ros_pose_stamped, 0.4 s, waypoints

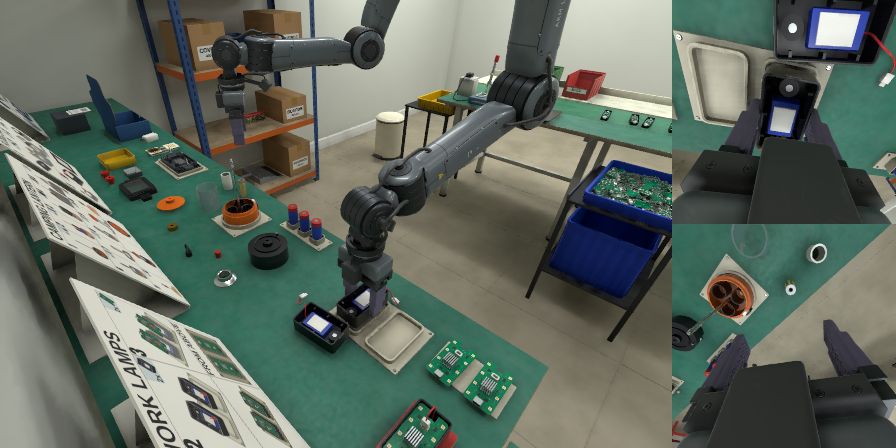R 530 -182 210, 0 0 -100, 0 -100 0, 94. L 297 338 45, -1 0 -100, 56 -83 0, 56. Base. Camera 440 815 575, -15 -81 -57, -98 18 0
right_pose: {position: {x: 0.5301, y: -0.1819, z: 0.2099}, orientation: {x: -1.000, y: 0.000, z: 0.000, w: 0.000}}
right_gripper: {position: 0.0940}
left_pose: {position: {x: 0.2971, y: 0.3376, z: 0.0452}, orientation: {x: 0.956, y: 0.293, z: -0.007, w: 0.000}}
left_gripper: {position: 0.0556}
base: {forward: 0.0000, left: 0.0000, turn_left: 0.000}

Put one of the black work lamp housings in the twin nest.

right_pose: {position: {x: 0.5303, y: -0.1818, z: 0.2100}, orientation: {x: -1.000, y: 0.000, z: 0.000, w: 0.000}}
left_pose: {position: {x: 0.2970, y: 0.3376, z: 0.0418}, orientation: {x: 0.956, y: 0.293, z: -0.005, w: 0.001}}
left_gripper: {position: 0.0520}
